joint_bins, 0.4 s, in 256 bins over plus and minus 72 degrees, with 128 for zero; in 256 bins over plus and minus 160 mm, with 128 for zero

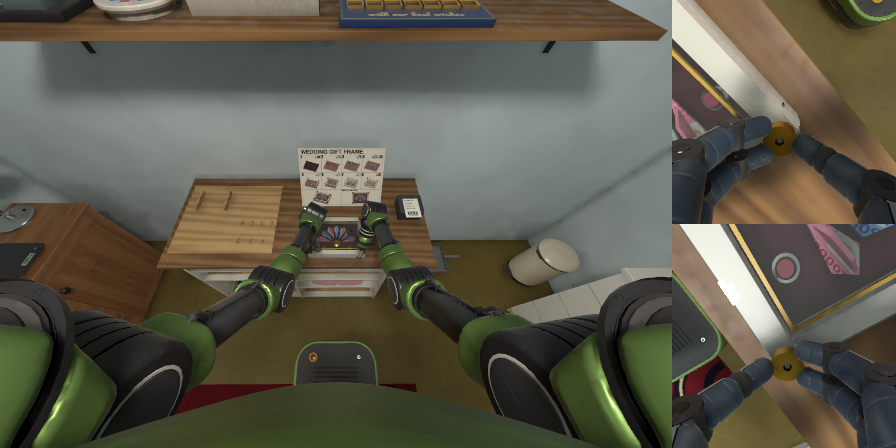R joints -8 25 52 20 -108 35, 557 -121 866, 3 -3 -100, 91 -42 4, 16, tips 0 -16 144, 12 17 145, -12 17 146. L joints -16 26 51 -19 -108 -32, 560 119 866, 3 -4 -100, -67 74 -5, 14, tips 0 15 144, 12 -18 146, -12 -15 146. Torso joints 793. Base. Head 0 57. Camera 131 0 1786, 52 0 -85, 0 -100 0

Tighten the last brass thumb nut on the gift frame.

132 113 151 150 167 201 1 128 128 128 128 128 128 128 128 128 124 113 151 105 167 55 0 128 128 127 128 128 128 128 128 128 128 128 128 128 128 128
